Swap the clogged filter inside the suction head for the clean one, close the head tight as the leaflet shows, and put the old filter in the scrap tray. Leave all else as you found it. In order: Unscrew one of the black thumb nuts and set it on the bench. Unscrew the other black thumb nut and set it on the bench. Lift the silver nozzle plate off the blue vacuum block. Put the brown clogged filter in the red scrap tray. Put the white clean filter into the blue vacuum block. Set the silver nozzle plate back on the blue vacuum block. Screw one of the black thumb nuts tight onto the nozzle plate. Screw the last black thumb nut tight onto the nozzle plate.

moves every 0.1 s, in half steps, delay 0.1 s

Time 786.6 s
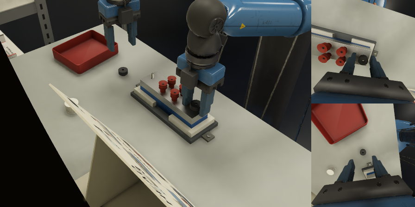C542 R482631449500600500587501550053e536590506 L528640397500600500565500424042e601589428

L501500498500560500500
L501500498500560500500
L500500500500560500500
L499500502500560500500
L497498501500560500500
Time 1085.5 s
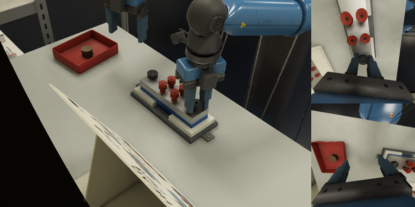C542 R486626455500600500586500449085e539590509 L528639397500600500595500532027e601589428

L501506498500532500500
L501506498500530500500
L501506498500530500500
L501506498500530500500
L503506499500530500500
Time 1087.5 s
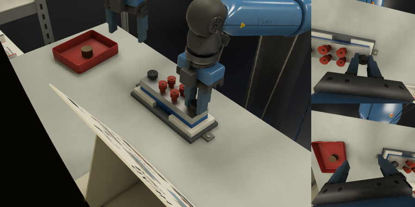C542 R486626455500600500586500449085e539590509 L528639396500600500559500419027e601589428

L501506498500576500500
L501506498500576500500
L501506498500576500500
L501506498500576500500
L501506498500576500500
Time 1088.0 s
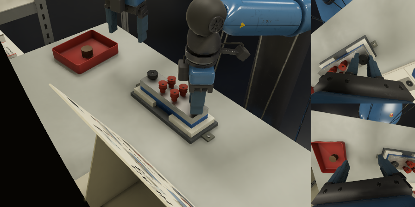C542 R486626455500600500586500449085e539590509 L528639397500600500498500400027e601589428

L501506498500576500500
L501506498500578500500
L503506499500578500500
L503506499500576500500
L501506498500576500500
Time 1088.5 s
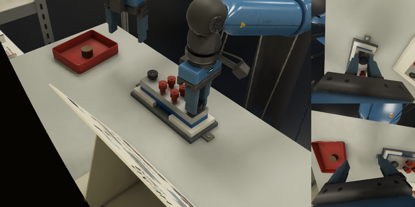C542 R486626455500600500586500449085e539590509 L528639397500600500427500432027e601589428

L501506498500576500500
L501506498500576500500
L501506498500576500500
L501506498500576500500
L501506498500576500500
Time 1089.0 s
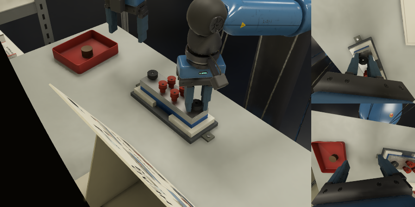C542 R486626455500600500586500449085e539590509 L528639397500600500400500498027e601589428

L501506498500576500500
L501504498500576500500
L501504498500572500500
L501504498500544500500
L501504498500516500500
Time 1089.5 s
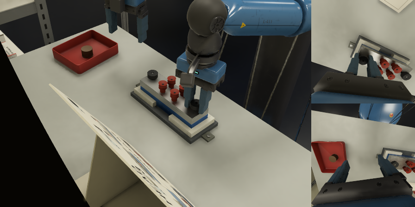C542 R486626455500600500586500449085e539590509 L528639397500600500421500561027e601589428

hold
hold
L500500500500500500515
hold
hold
hold
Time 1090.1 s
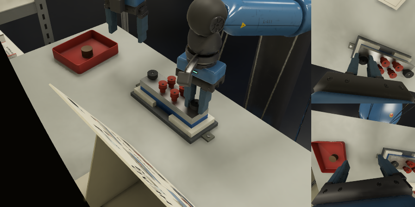C542 R486626455500600500586500449085e539590509 L528639397500600500423500563028e601589428

L500500500
hold
hold
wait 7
L500500500500486500500
L500500500500462500500
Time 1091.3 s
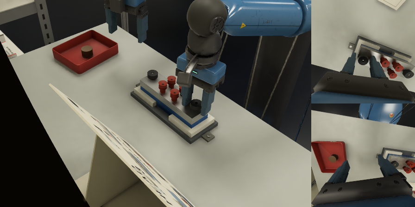C542 R486626455500600500586500449085e539590509 L528639397500600500423500563042e601589428

L500500500500446500500
L500498500500440500500
L500498500500440500500
L500500500500440500500
L500500500500440500500
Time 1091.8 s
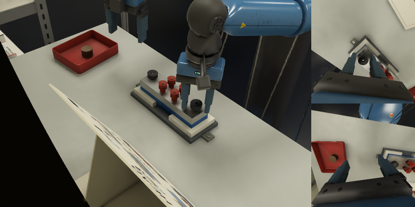C542 R486626455500600500586500449085e539590509 L528639396500600500402500520042e601589428

L500500500500440500500
L500500500500440500500
L502500501500440500500
L502500501500440500500
L500498500500440500500
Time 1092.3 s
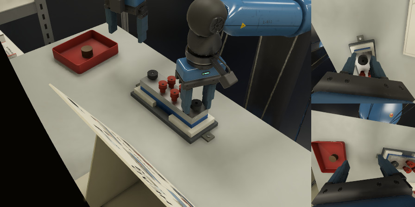C542 R486626455500600500586500449085e539590509 L528639396500600500405500468042e601589428

L500498500500440500500
L500500500498440499500
L500500500498440499500
L500500500500440500500
L502500501500440500500
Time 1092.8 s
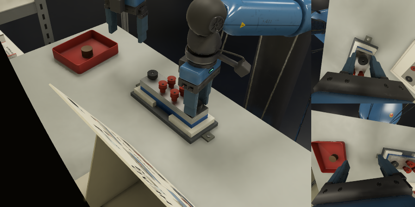C542 R486626455500600500586500449085e539590509 L528639396500600499439500421042e601589428

L502500501500442500500
L500498500500442500500
L500498500500440500500
L500500500500440500500
L500500500500440500500
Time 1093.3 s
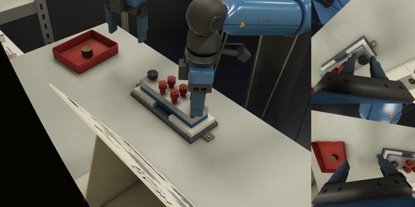C542 R486626455500600500586500449085e539590509 L528639396501600499492499400042e601589428

L500500500500440500500
L500500500500440500500
L500500500500440500500
L500500500500440500500
L500500500499440502500
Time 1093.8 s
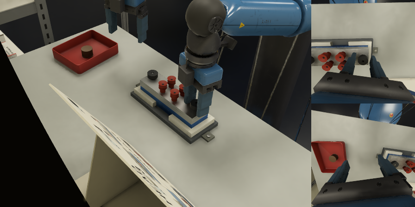C542 R486626455500600500586500449085e539590509 L528639396501600500553499415042e601589428

L500498500499454502500
L501498503500480500500
L501500503500496500500
L500500500
hold
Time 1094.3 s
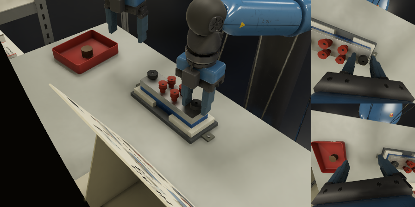C542 R486626455500600500586500449085e539590509 L529639397500600500578499437042e601589428

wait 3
L500500500500500500495
hold
hold
L500500500500500500495
hold
L500498500500500500495
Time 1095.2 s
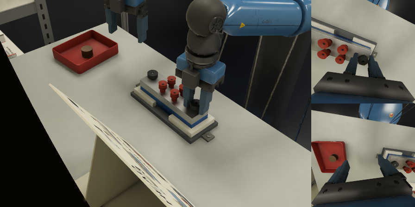C542 R486626455500600500586500449085e539590509 L528639397500600500577499437032e601589428

hold
L500498500500500500495
hold
hold
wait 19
L500498500500518500500
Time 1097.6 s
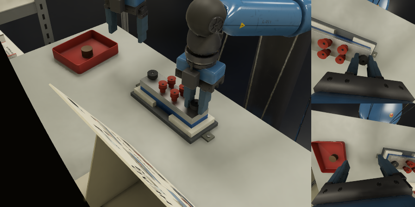C542 R486626455500600500586500449085e539590509 L528639397500600500577499437027e601589428

L500498500500550500500
L500498500500570500500
L500498500500576500500
L500498500500578500500
L500498500500578500500
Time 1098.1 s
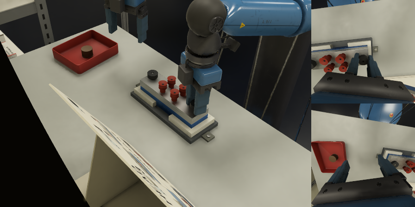C542 R486626455500600500586500449085e539590509 L528639397500600500533500406027e601589428

L500498500500578500500
L500498500500576500500
L500498500500576500500
L500498500500578500500
L500498500500578500500
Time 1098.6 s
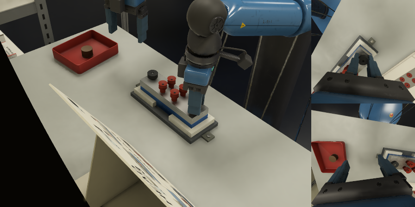C542 R486626455500600500586500449085e539590509 L528639396500600500460500408027e601589428

L500498500500578500500
L500498500500578500500
L500498500500576500500
L500498500500576500500
L500498500500578500500
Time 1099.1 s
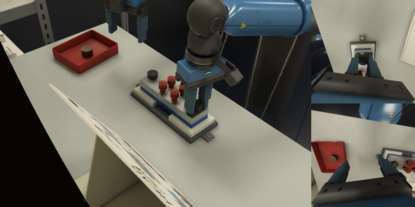C542 R486626455500600500586500449085e539590509 L528639396500600500412500453027e602589428

L500498500500578500500
L500498500500578500500
L500498500500578500500
L500498500500576500500
L500498500500576500500
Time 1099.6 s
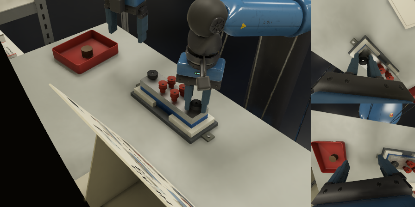C542 R486626455500600500586500449085e539590509 L528639397500600500406500533027e602589428

L500498500500560500500
L500498500500528500500
hold
hold
L500500500500500500515
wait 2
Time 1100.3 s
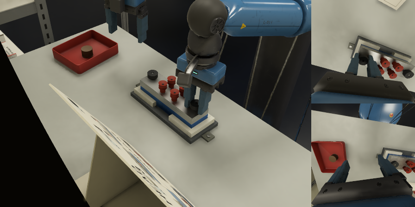C542 R486626455500600500586500449085e539590509 L528639397500600500423499563027e601589428

hold
hold
hold
hold
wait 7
L500498500500486500500
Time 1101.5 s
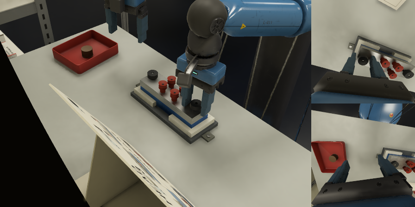C542 R486626455500600500586500449085e539590509 L528640397500600500423500563042e601589428

L500498500500462500500
L500500500500446500500
L500500500500440500500
L500500500500440500500
L500500500500440500500
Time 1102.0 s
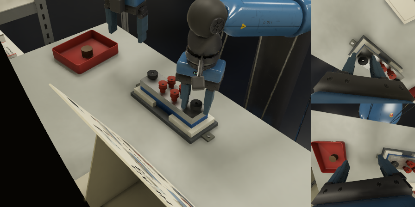C542 R486626455500600500586500449085e539590509 L528640396500600500405500531042e601589428

L502500501500440500500
L502498501500440500500
L500498500500440500500
L500500500500440500500
L500500500498440499500
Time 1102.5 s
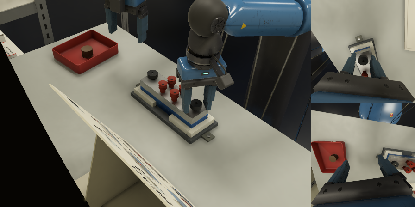C542 R486626455500600500586500449085e539590509 L528639396499600500404499474042e602589428

L499500502498440499500
L499498502500440500500
L500498500500440500500
L501500498500440500500
L501500498500442500500
